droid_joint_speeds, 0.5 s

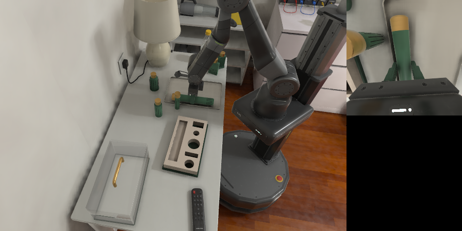R joints 42 45 112 0 23 3, 289 -290 30, 0 0 -100, -70 -71 0, 37. Torso joints 445. Base. Camera 866 370 945, -36 -52 -77, -83 56 1

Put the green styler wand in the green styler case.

[0.00, -0.08, 0.00, 0.00, 0.07, 0.00, 1.00, 0.000, 0.000, 0.000, 0.000]
